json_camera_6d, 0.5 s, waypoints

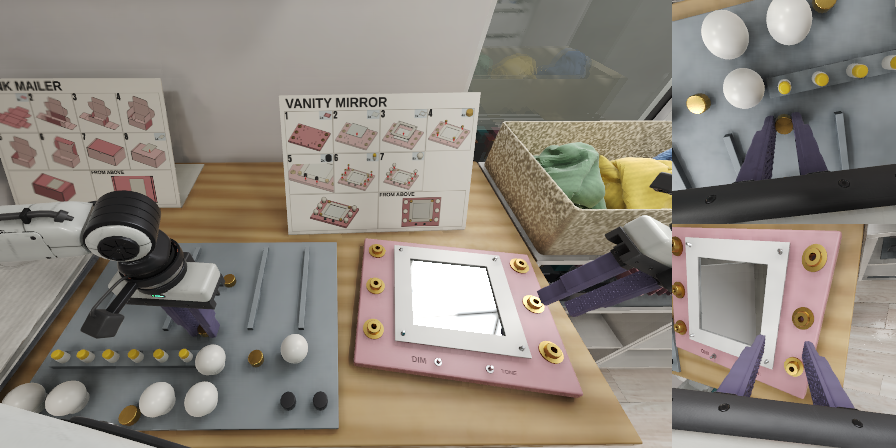R 364 125 464, -40 59 70, 91 37 21, 50. L -231 181 501, 0 69 72, -100 -5 4, 22. Base. Camera 512, 0 -69 -73
{"right": {"position": [0.364, 0.125, 0.464], "rotation": [0.132, -0.715, 0.687, 0.905, 0.369, 0.211], "gripper": 0.050}, "left": {"position": [-0.231, 0.181, 0.501], "rotation": [-0.062, 0.722, -0.689, -0.998, -0.046, 0.041], "gripper": 0.022}, "base": [0.000, 0.000, 0.000]}

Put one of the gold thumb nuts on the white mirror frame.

{"right": {"position": [0.364, 0.125, 0.464], "rotation": [0.131, -0.715, 0.687, 0.905, 0.369, 0.211], "gripper": 0.050}, "left": {"position": [-0.225, 0.142, 0.461], "rotation": [-0.053, 0.724, -0.688, -0.999, -0.039, 0.036], "gripper": 0.000}, "base": [0.000, 0.000, 0.000]}
